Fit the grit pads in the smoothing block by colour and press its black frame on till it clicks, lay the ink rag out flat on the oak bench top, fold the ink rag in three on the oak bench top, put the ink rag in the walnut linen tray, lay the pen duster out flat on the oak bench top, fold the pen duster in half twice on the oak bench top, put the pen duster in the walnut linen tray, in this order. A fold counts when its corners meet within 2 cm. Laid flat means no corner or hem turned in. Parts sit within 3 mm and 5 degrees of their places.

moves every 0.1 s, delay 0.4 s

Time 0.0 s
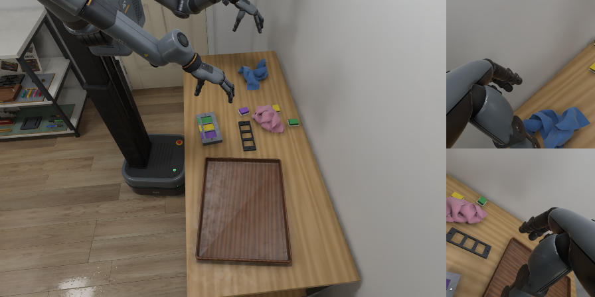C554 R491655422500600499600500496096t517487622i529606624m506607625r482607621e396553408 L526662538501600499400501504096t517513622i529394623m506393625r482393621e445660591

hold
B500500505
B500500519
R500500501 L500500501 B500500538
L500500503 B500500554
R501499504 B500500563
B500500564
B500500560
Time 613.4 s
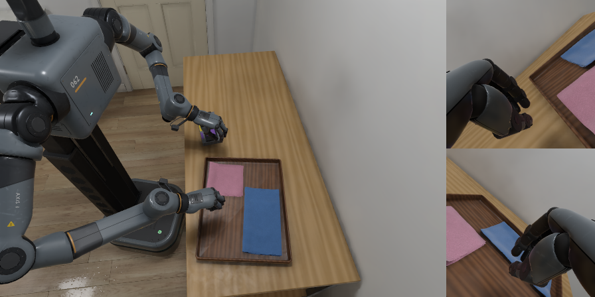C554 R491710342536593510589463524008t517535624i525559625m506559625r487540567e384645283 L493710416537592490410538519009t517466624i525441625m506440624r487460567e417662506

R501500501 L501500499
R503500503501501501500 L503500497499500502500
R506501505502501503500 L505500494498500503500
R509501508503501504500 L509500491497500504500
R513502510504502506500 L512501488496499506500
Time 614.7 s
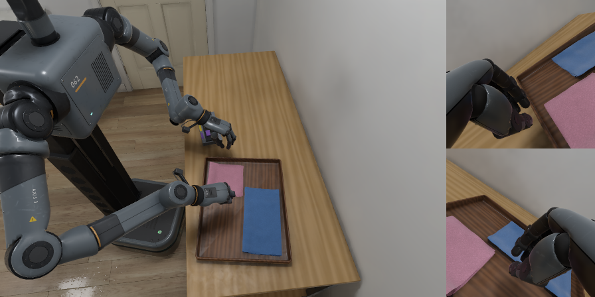C554 R500713351521596520596476514008t517535624i525559625m506559625r487540567e400644285 L502713406522595480404525514009t517466624i525441625m506440624r487460567e426665499

R517515515506504508500 L515517485494499508500
R512516511504503505500 L511518488496499505500
R508515508502501503500 L507517491
R504514505 L504515494
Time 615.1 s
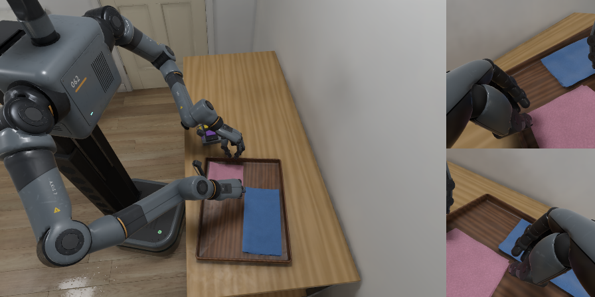C554 R509717360507595530599491505008t517535624i525559625m506559625r487540567e415644290 L509717397506595468401510511009t517466624i525441625m506440624r487460567e434666491

R503511504 L502511497500500500500
R502509502 L501508498
R501505501 L501505499
L501503500
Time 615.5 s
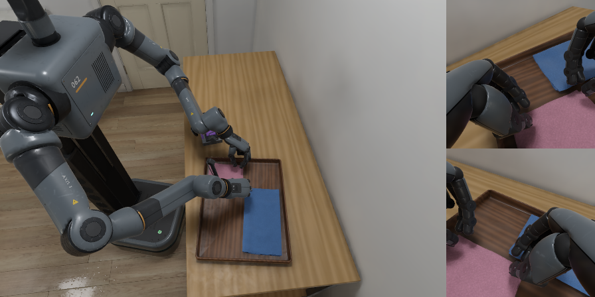C554 R514724365499593537600500501008t517535624i525559625m506559625r487540567e423646297 L514725391498592462400501509009t517466624i525441625m506440624r487460567e438668484

hold
hold
R500502500 L499501500
R499504500 L499504500
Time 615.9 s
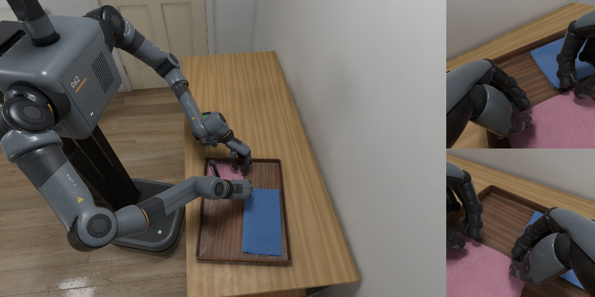C554 R515728366499593537600500501008t517535624i525559625m506559625r487540567e423649299 L515729390498592462400501509009t517466624i525441625m506440624r487460567e438669481

R499505500 L500506500
R499506500 L500506500
R499506500 L499506500
R499506500 L499506500
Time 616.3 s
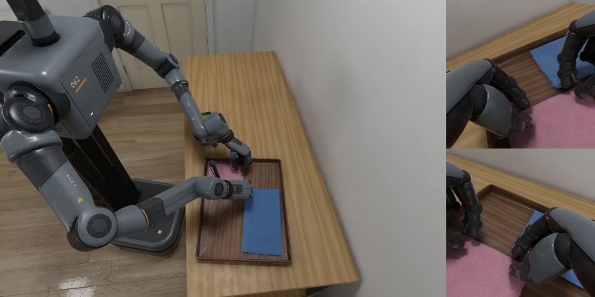C554 R515729366499593537600500501008t517535624i525559625m506559625r487540567e423649299 L515729390498592462400501509009t517466624i525441625m506440624r487460567e438669481

R499504500 L500504501
R499502500 L500503501
hold
R499501500 L499502501m500500501
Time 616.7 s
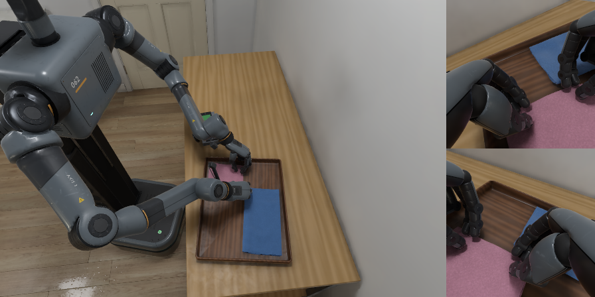C554 R515731366499593537600500501008t517535624i525559625m506559625r487540567e423651300 L515732390498592462400501509009t517466624i525441625m506440624r487460567e438670480

R498501500 L498502501
R497501500 L497502501500500501500e501498502
R496501500500500501500 L496502501
R495501501 L495502500500500502500
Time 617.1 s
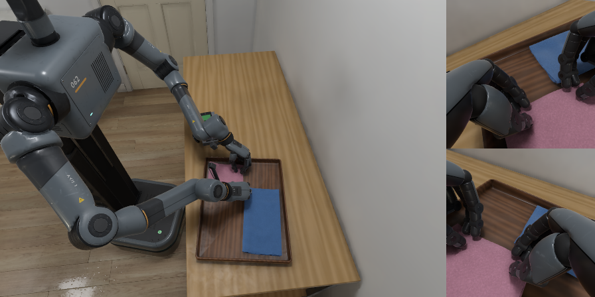C554 R514732366500593537600500501008t517535624i525559625m506559625r487540567e423651301 L515733390498592462400502509009t517466624i525441625m506441624r487460567e437670480

R494501501500500502500 L495502500
R494501500 L495502500m500499501
R495501500 L494502500500499502500
R495501501500500501500e500497497 L495502500
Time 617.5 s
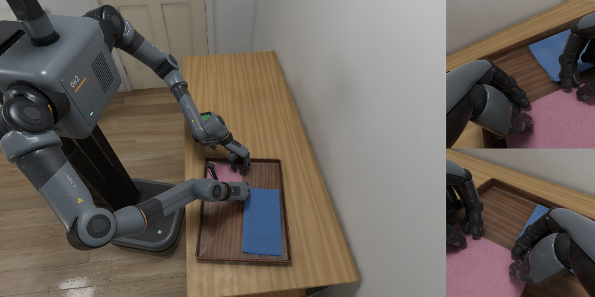C554 R513732366499593537600501501008t517535624i525559625m506559625r487540567e422651300 L514733390497592462400501509009t517466624i525441625m506441624r487460567e437670481

R496501501 L496502501500500502500
R497501500501500501500 L497502501
hold
R499501500500500501500
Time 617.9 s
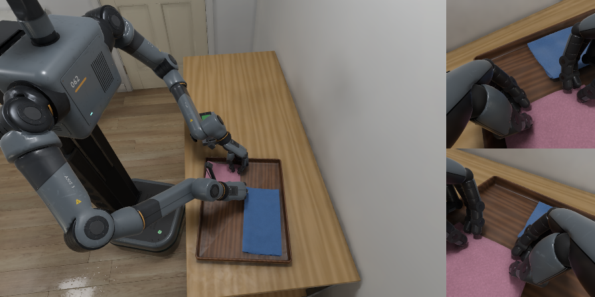C554 R511732367498593536600502501008t517535624i525559625m506559625r487540567e421651299 L512732390496592462400499509009t517466624i525441625m506441625r487460567e437670481

R500501500
hold
hold
R499501500500500498500m500501500 L498503500500500498500
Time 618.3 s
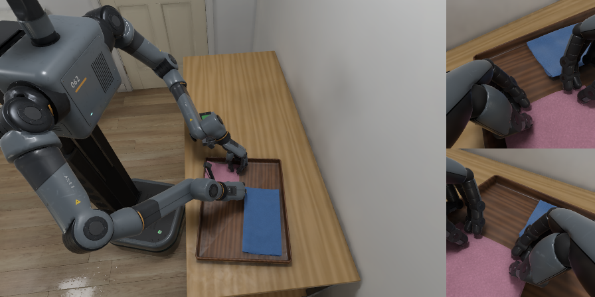C554 R509732367497593537600503501008t517535624i525559625m506559624r487540567e421650298 L511732390495592462400498509009t517466624i525441625m506441625r487460567e437670482

R499501500500500495500 L498503500500500496500
R498501500500501493500 L497503500500500493500
R498502500500500490500 L496503500500500490500
R497502501500500489500 L496504501499499488500
R497502501499500488500 L496504501499500488500
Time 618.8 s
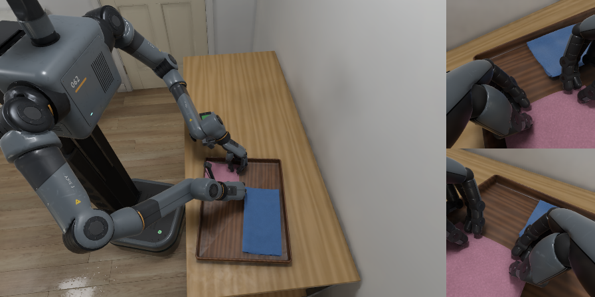C554 R509732367497593537600502501008t517535624i525559625m506559624r487540567e420651298 L511733390496592462400500509009t517466624i525441625m506441625r487460567e436670482

R498502501499500489500 L497504500499500489500
R499503500500500490500t500499500 L498505500499500490500e482508495
R499503500500500492500 L499505500499500492500t499501500
R499503499500501494500 L499504500500500494500m500500499
